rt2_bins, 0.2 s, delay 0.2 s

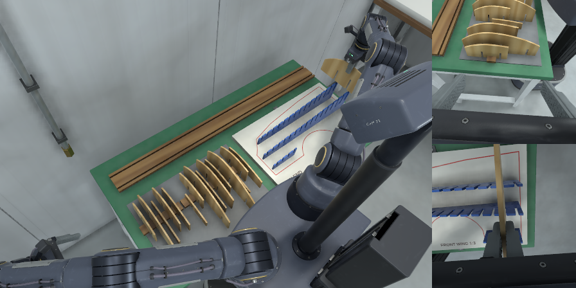R 299 -697 239, 0 1 -100, -11 -99 -1, 6. L 395 509 211, -9 -76 -64, -99 11 0, 110. Base. Camera -22 465 1191, 37 -42 -83, -69 -72 5

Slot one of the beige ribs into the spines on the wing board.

0 127 123 120 128 128 128 255 128 128 128 128 128 128 0 128 128 128
